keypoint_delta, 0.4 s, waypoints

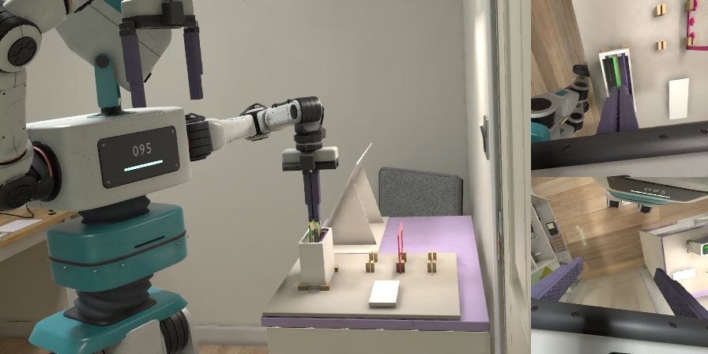R -175 47 1151, 0 100 0, 61 0 79, 128. L 85 383 1542, 0 100 0, 97 0 -26, 2. Base. Camera 1396, -2 18 98, 100 9 0

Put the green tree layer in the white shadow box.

R500500500 L499538501520500493484500503 B499500500
